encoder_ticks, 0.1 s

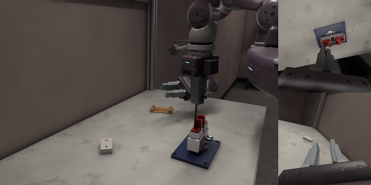R joints 24 64 48 88 -73 -99 130, 413 -115 136, 68 73 4, 61 -60 51, 32. L joints -22 15 25 134 1 8 164, 278 100 183, -1 0 -100, -60 -80 0, 4. Torso joints 853. Base. Camera 238 702 378, 32 -90 -29, -94 -33 0
2319,2781,2589,3049,1223,922,3526,32,1797,2214,2328,3568,2058,2134,3918,4,853,0,0,2048

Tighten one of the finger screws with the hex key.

2319,2781,2589,3050,1223,922,3526,32,1797,2213,2328,3569,2056,2134,3920,0,853,0,0,2048
